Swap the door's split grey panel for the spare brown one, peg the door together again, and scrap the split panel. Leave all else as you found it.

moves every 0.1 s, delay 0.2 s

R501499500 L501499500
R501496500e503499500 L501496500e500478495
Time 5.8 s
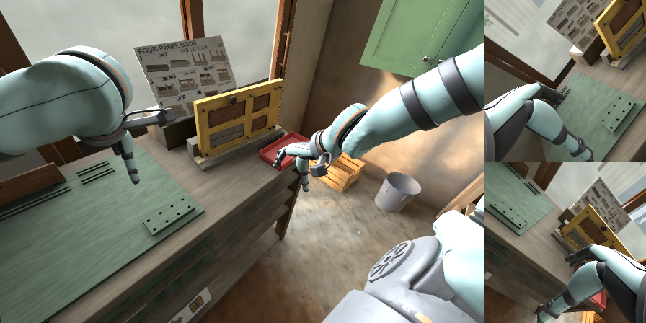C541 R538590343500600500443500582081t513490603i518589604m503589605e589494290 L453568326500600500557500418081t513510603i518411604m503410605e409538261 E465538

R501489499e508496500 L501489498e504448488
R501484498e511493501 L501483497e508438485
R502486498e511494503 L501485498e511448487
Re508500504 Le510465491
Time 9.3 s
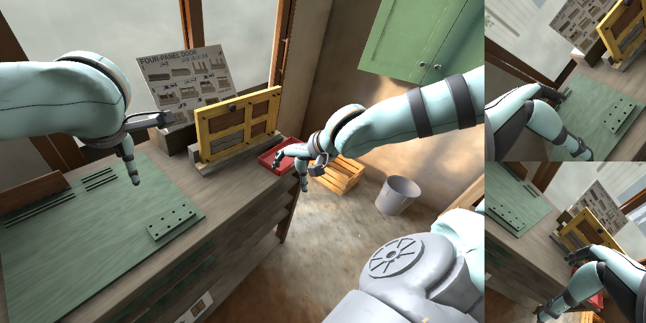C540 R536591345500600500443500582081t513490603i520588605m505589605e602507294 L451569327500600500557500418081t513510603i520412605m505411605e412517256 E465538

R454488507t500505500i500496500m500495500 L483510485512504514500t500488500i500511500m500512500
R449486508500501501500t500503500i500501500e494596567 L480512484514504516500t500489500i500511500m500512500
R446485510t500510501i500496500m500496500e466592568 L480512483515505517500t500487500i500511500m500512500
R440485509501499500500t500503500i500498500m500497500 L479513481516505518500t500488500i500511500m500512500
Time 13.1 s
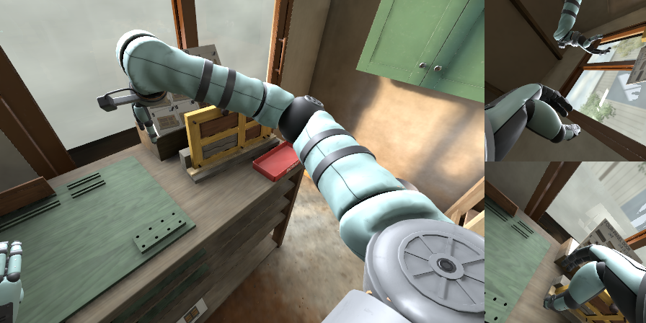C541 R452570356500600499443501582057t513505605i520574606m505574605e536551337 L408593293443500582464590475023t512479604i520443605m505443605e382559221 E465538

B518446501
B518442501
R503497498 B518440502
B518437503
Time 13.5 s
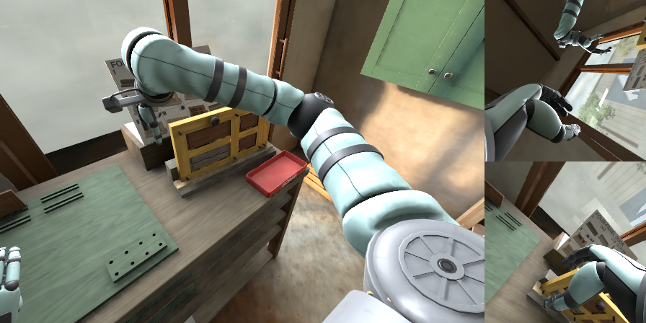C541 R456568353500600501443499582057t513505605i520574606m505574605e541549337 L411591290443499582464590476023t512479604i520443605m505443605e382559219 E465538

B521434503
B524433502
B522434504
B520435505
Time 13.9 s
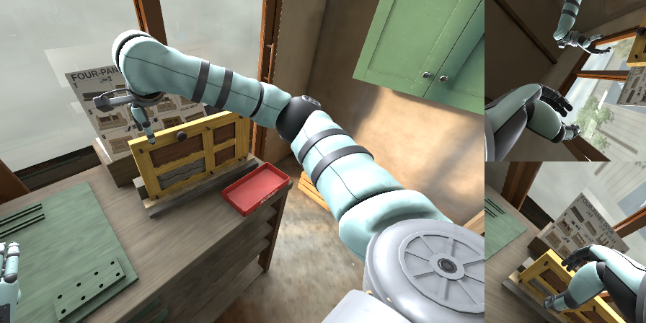C540 R450569357500600499443501582057t513505605i520574606m505574605e532550338 L406593294443500582464590475023t512479604i520443605m505443605e378559221 E465538

B518435504
B517438504
R500499500 B518441504
B517445503
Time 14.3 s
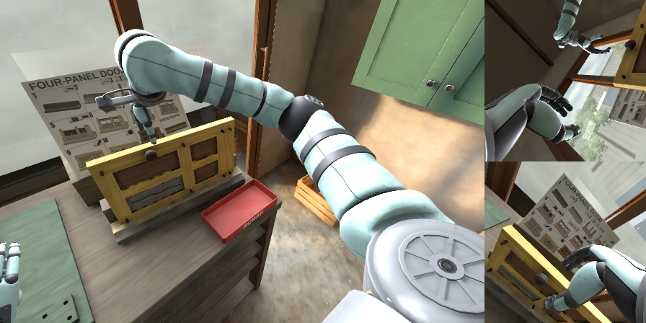C540 R451569356500600500443500582057t513505605i520574606m505574605e536550341 L407593293443500582464590475023t512479604i520443605m505443605e381559224 E465538

B515450504
B513454505
B511460503
B509468501
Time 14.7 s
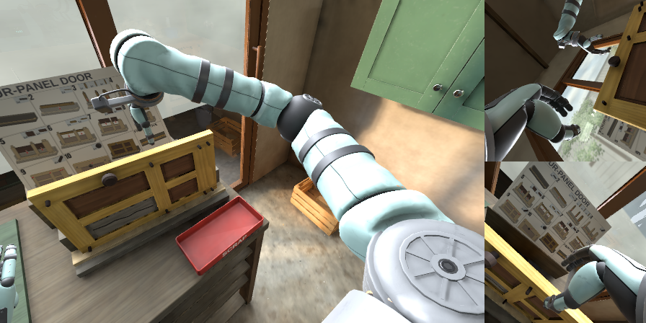C542 R451571354500600498443501582057t513505605i520574606m505574605e534550335 L407593290443501582464590474023t512479604i520443605m505443605e380559217 E465538

B507477500
B505484500
B504490500
hold
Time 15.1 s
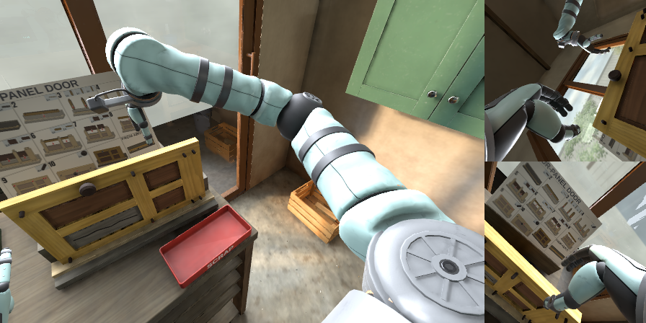C540 R450567355500600502443499582057t513505605i520574606m505574605e532549343 L406592292443498582464590477023t512479604i520443605m505443605e378559224 E465538

hold
hold
hold
hold
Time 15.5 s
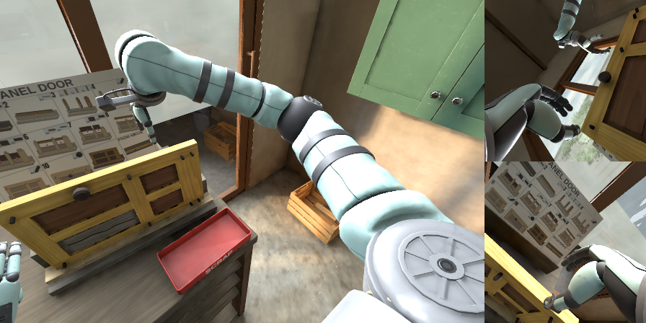C541 R451570356500600499443501582057t513505605i520574606m505574605e535550339 L407593293443500582464590475023t512479604i520443605m505443605e381559223 E465538

hold
hold
hold
hold
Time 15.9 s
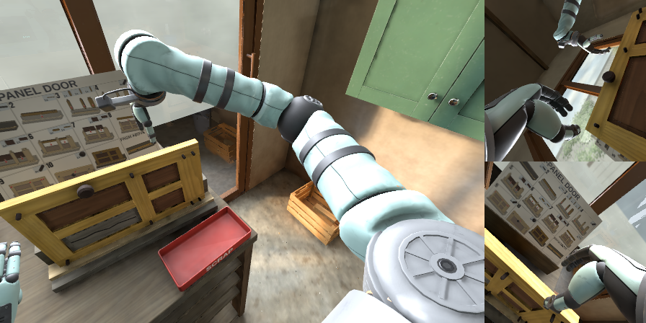C540 R451569357500600500443500582057t513505605i520574606m505574605e535550342 L407593294443500582464590475023t512479604i520443605m505443605e381559226 E465538

hold
E504500
E523499
E553498
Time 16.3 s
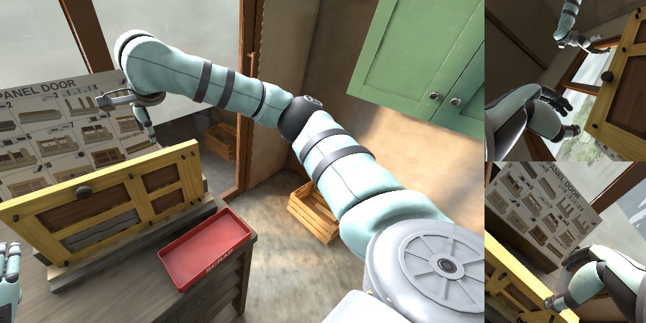C540 R451569357500600500443500582057t513505605i520574606m505574605e535550341 L407593294443500582464590475023t512479604i520443605m505443605e381559225 E465538

E587496
E614495
E628495
E625495
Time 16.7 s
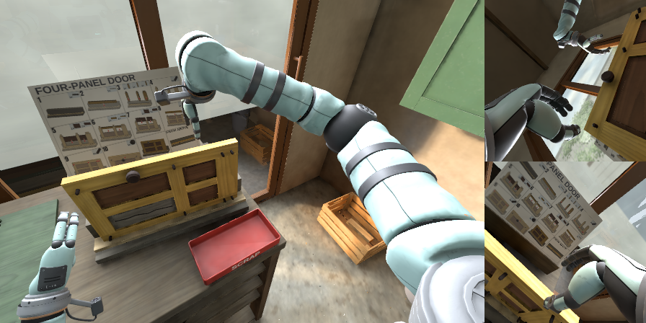C540 R484569366500600500465500594057t513505605i520574606m505574605e562551330 L426593315465500594459590485023t512479604i520443605m505443605e384559255 E479537

E606496
E573497
hold
hold
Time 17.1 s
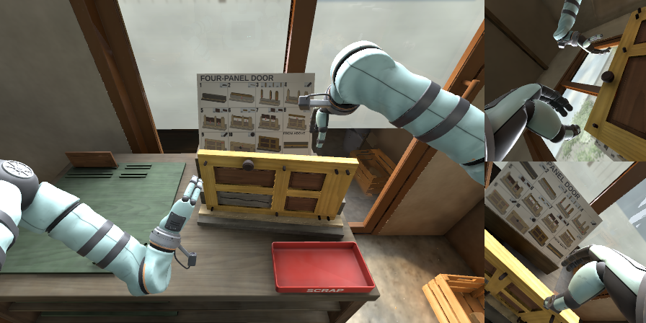C539 R555570357500600500516500599057t513505605i520574606m505574605e605551288 L479593342516500599457590507023t512479604i520443605m505443605e413559311 E509536

hold
hold
hold
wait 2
R502507499t500504500i500496500m500495500 L505499506
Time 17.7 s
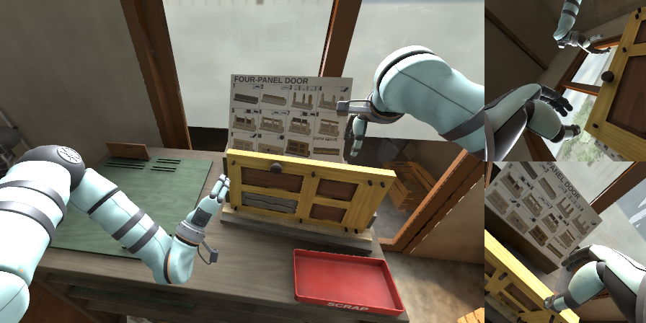C539 R567570352500600500525500597057t513505605i520574606m505574605e610551278 L490593344525500597458590511023t512479604i520443605m505443605e421560319 E514536

R505516498 L510499513e503503501
R507523498t500504500i500496500m500495500 L512499519e502505500
R507526498t500504500i500496500m500495500 L512498523e502505500
R504527498t500504500i500496500m500495500 L510498520e501505500
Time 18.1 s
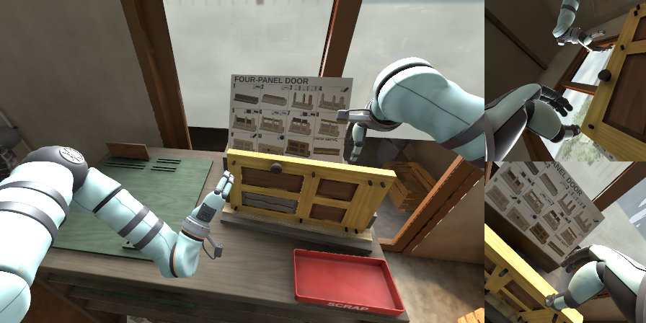C539 R568575352500600500525500597050t513508605i520571606m505570605e611554278 L493594348525500597458590511023t512479604i520443605m505443605e422560319 E514536

R502527498t500504500i500496500m500495500 L505499515e503502501
R500523498t500504500i500495500m500495500 L501499507
R499518498t500504500i500495500m500495500 L500498501
R500509498t500504500i500494500m500495500
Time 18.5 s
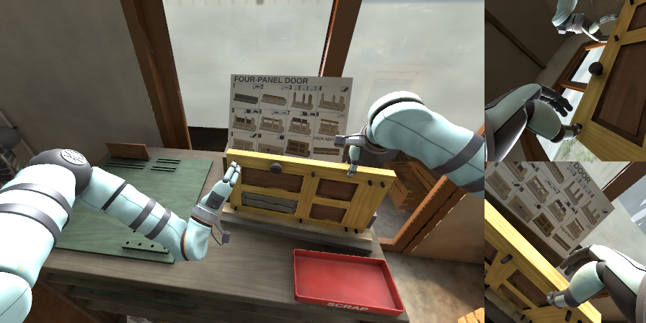C539 R569586352500600500525500597042t513512605i520567606m505565605e613561275 L496594356525499597458590511023t512479604i520443605m505443605e422562319 E514536

Rt500504500i500494500m500495500
R500498499t500504500i500494500m500495500
Rt500505500i500494500m500495500
Rt500505500i500494500m500495500
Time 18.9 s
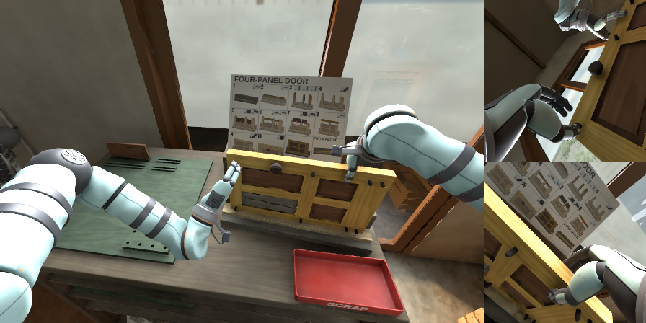C539 R569591351500600500525500597031t513516605i520560606m505559605e613564274 L496594357525500597458590511023t512479604i520443605m505443605e423562319 E514536

Rt500505500i500494500m500495500
Rt500505500i500494500m500495500
Rt500503499i500497499m500498499
Rt500510497i499496498m500496498
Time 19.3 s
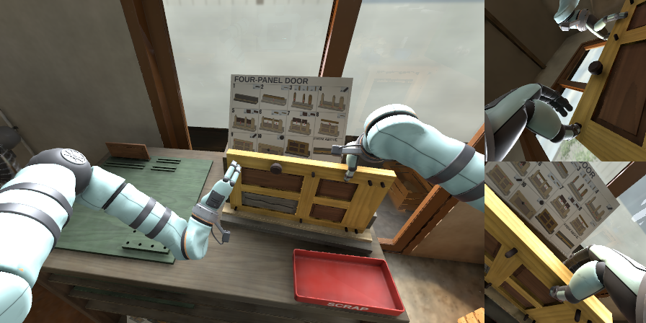C539 R569591352500600500525500597019t513521605i520553606m505553606e613564274 L496594357525500597458590511023t512479604i520443605m505443605e423562319 E514536

R500499499t501517495i499493497m500494497
Rt501518495i499492497m500493497
Rt501518495i499491497m499492496
hold
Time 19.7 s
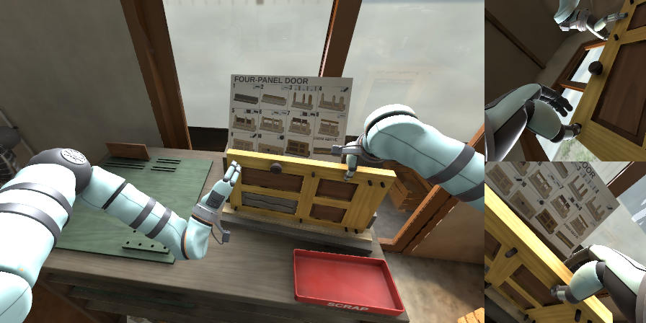C539 R569591352500600500525500597017t513522604i520551605m505552605e613564274 L496594357525500597458590511023t512479604i520443605m505443605e423562319 E514536

hold
Rm500492497
hold
R499498499
L499499499
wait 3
L500498508t500495500i500505500m500505500
L500497516
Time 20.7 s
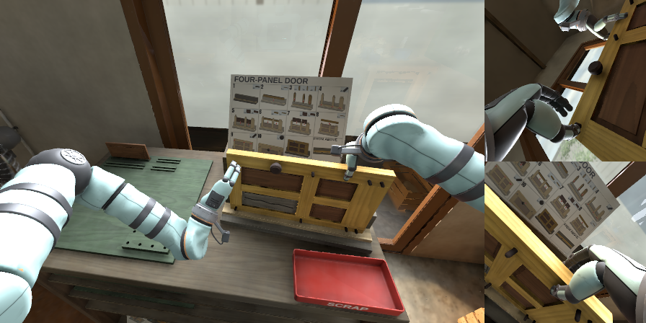C539 R569591352500600500525500597017t513522604i520551605m506552605e613564275 L496594357525500597458590511023t512479604i520443605m505443605e423562319 E514536

L501498514i500506500m500505500
L501498508t500496500i500506500m500505500
Lt500496500i500506500m500505500
Rt502517495 L500498499t500496500i500506500m500505500
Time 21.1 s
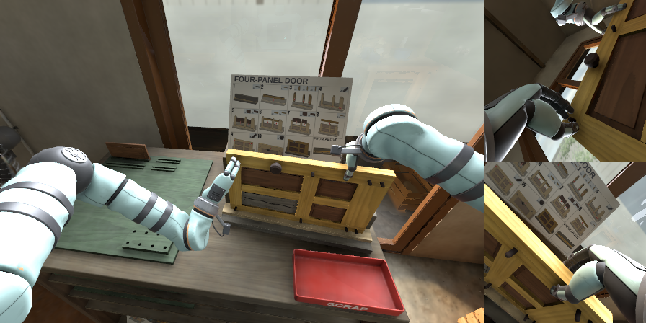C539 R569591352500600500525500597017t513522604i520551605m506552605e613564275 L496594363525500597458590511013t513474604i520448606m505448605e423561319 E514536

Lt500496500i500506500m500505500
Lt500496500i500505499m500505500
Lt500496500i500504499m500505500
Lt500497499m500501499
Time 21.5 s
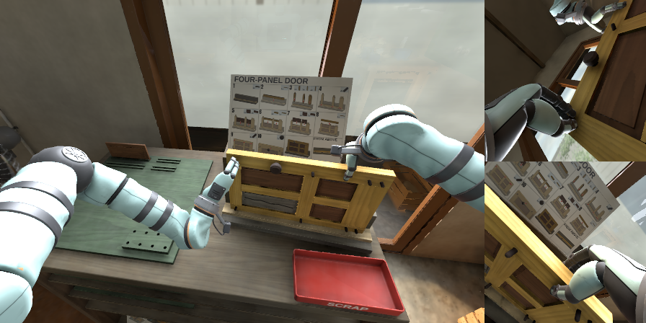C539 R569591352500600500525500597017t513522604i520551605m506552605e613564275 L496593363525500597458590511003t513470604i520455606m505454606e424561320 E514536

hold
L499499498
L498499491
L496498484t500497499m500503499
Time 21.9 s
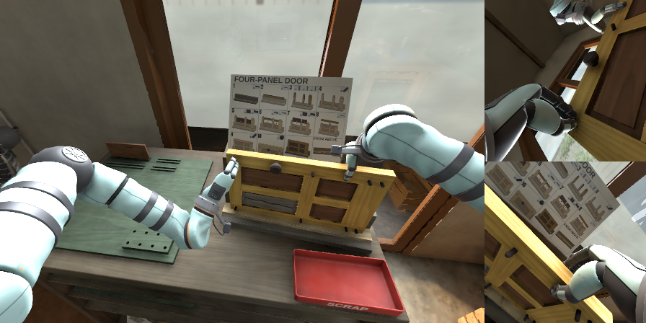C539 R569591352500600500525500597017t513522605i520551605m506552605e613564275 L496593363525500597458590511001t513469604i520457605m505454606e424561320 E514536

L494498479e495501498
L493499476e495501498
L491500472499499500500
L487502470497498499500
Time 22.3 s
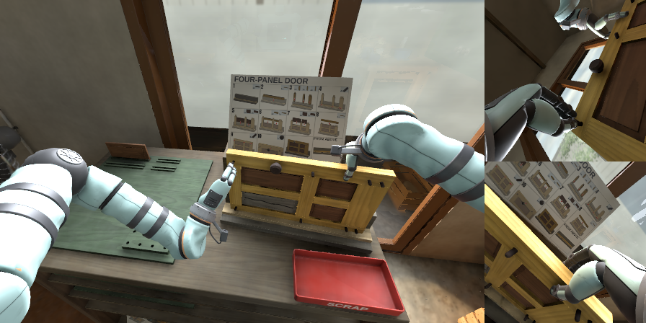C539 R569591352500600500525500597017t513522605i520551605m506552605e613564275 L494593356525500597458590511000t513469604i520457605m506454606e421561319 E514536

L480507477491496498500
L473512486486494497500
Rt503518495 L466516492481492496500e476502486
L462519495478491496500e474496485
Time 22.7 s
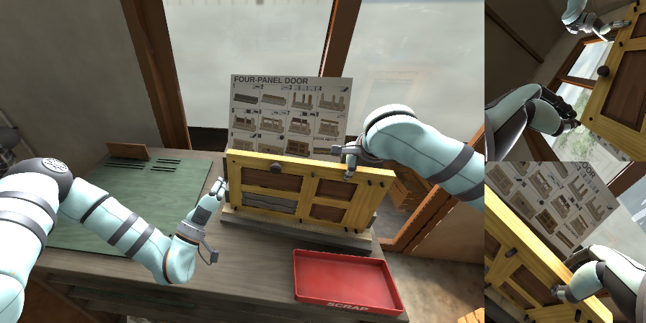C539 R569591352500600500525500597017t513522605i520551605m506552605e613564275 L487596345520510597459591499000t513469604i520457605m506455606e415564316 E514536

L461519496477490496500e473492483
L460517496476489496500e473487482
L459516496475489496500e474480481
L459514497476490495500e475475479
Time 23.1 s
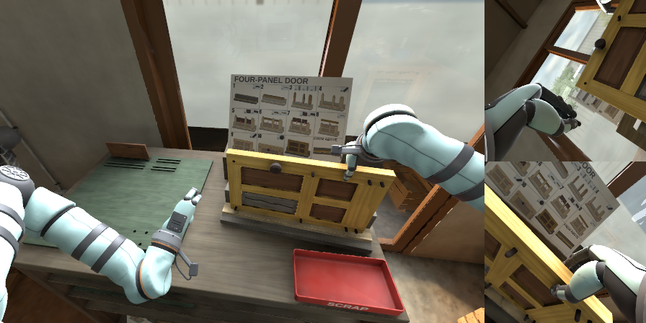C539 R569591352500600500525500597017t514522605i520552605m506552605e613565275 L470606343509541591467587464000t513469604i520457605m506455605e403563309 E514536

L460511497476490495500e479471478
L460511497476489496500
L459510497475489497500
L459509497475490497500
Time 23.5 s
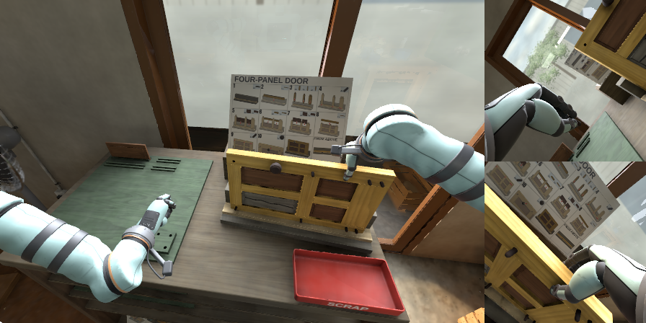C539 R569591352500600500525500597017t514522605i520552605m506552605e613564275 L452614342500572570481569430000t513469604i520457605m506455605e392551299 E514536

L459510497476490496500
L458510497476489496500
L458511497475489496500
L461513498476490495500
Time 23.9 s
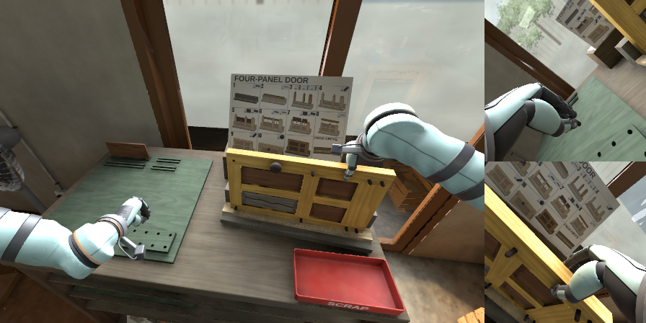C539 R569591352500600500525500597017t514522605i520552605m506552605e613564275 L433619340496592539497539408000t513469604i520457605m506455605e383539285 E514536

L467519499480492496500
L475526499484493497500
L485527498491496498500
L494522498496499500500
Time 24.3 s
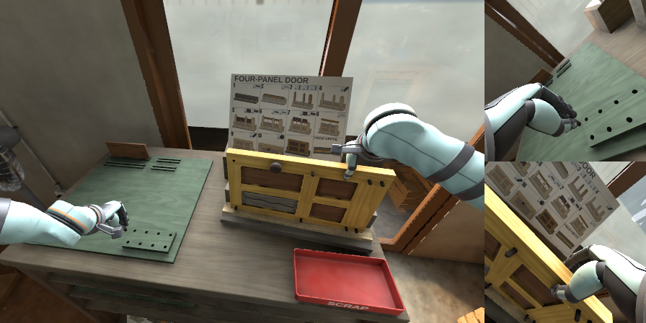C539 R569591352500600500525500597017t514522605i520552605m506552605e613564275 L419626339499600509511509401000t513469604i520457605m506455605e380535275 E514536

L499512498
hold
Lt501497499
hold
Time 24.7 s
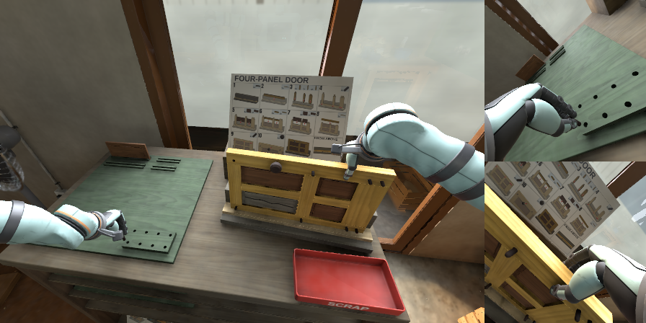C539 R569591352500600500525500597017t514522605i520552605m506552605e613564275 L415636338500600500515500401000t513469604i520457605m506455605e381537280 E514536

L501499499501500500500
L501502499505499499500
L502505498509499498500
L502504497507500498500
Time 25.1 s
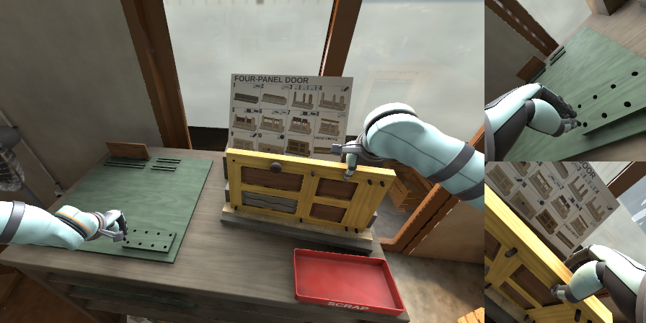C539 R569591352500600500525500597017t514522605i520552605m506552605e613564275 L415636338500600500515501401000t513469604i520457605m506455605e382538280 E514536

L501503498
L500503500
L500502500
L500501499
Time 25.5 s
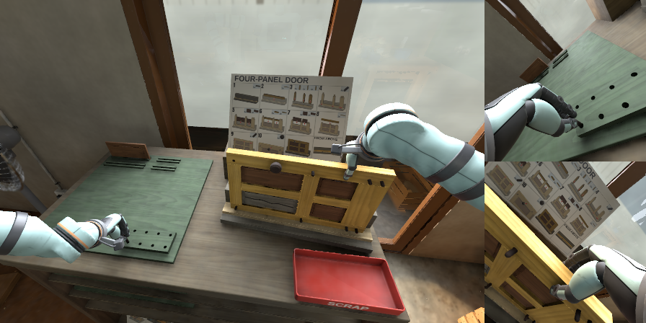C539 R569591352500600500525500597017t514522605i520552605m506552605e613564275 L415639338502600509515509402000t513469604i520457605m506455605e381540281 E514536

L499500498
L500500497
L501500497
L502500498
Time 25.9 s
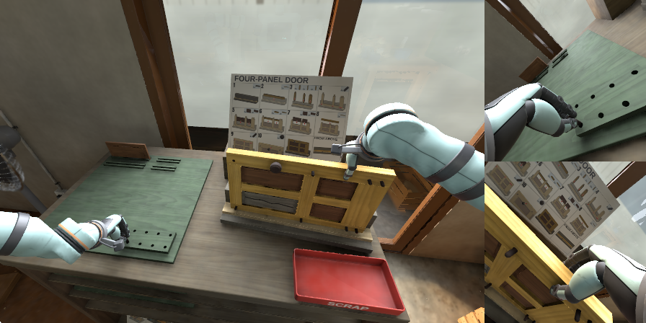C539 R569591352500600500525500597017t514522605i520552605m506552605e613564275 L415640338502600509515509402000t513469604i520457605m506455605e381540282 E514536

L503500500
L502501501
L499501501
L499500499
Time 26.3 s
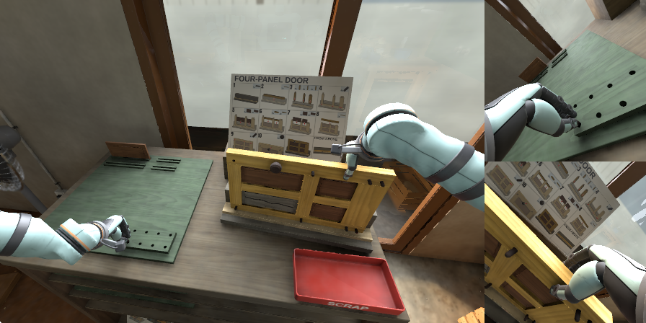C539 R569591352500600500525500597017t514522605i520552605m506552605e613564275 L416641338502600509515509402000t514469604i520457605m506455605e382541282 E514536

L500501498
L500502498
L500502499
L500502499
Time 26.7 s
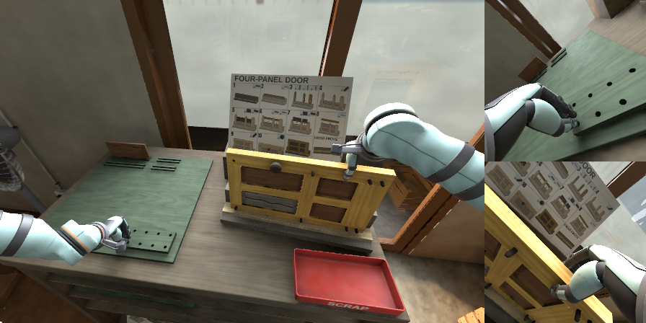C539 R569591352500600500525500597017t514522605i520552605m506552605e613564275 L415642338502600509515509402000t514469604i520457605m506455605e382541283 E514536

L500502499
L501501499
hold
hold
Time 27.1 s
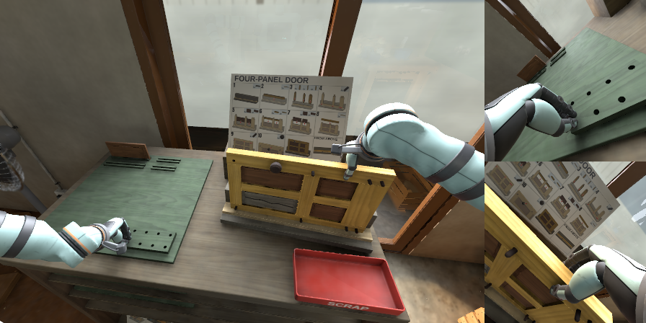C539 R569591352500600500525500597017t514522605i520552605m506552605e613564275 L415643338502600509515509402000t514469604i520457605m506455605e382542284 E514536

Lt499497500
Lt499498500
Lt500499500i500501500m500501500
L500498499500500501500t500500499i500499500m500499500
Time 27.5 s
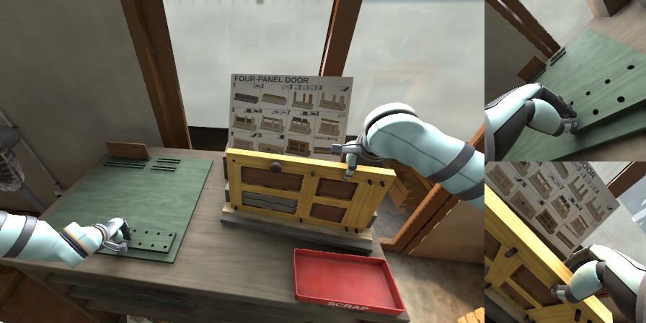C539 R569591352500600500525500597017t514522605i520552605m506552605e613564275 L415644338502600509515509402000t514469604i520457605m505455605e382543284 E514536

Lt500501500i500498500m500498500
L500499499500500500500t500502500i500497500m500498500
Lt500503500i500497500m500497500
L501497499t500506500i500493500m500493500
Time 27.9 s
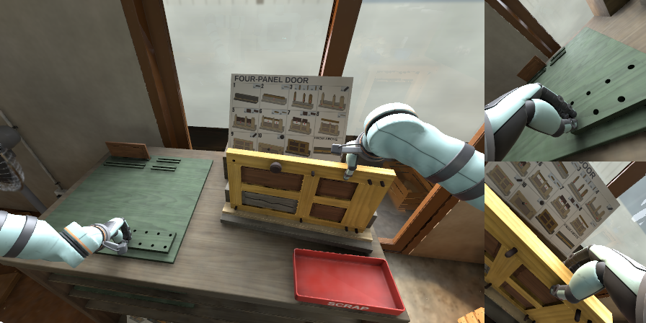C539 R569591352500600500525500597017t514522605i520552605m506552605e613564275 L415643338502600509515508402002t513470604i520456605m506453606e382543284 E514536

L501488499t500509500i500488500m500490500
L501479499t500506500
L503474499501501500500m500496500
L507473499502502500500
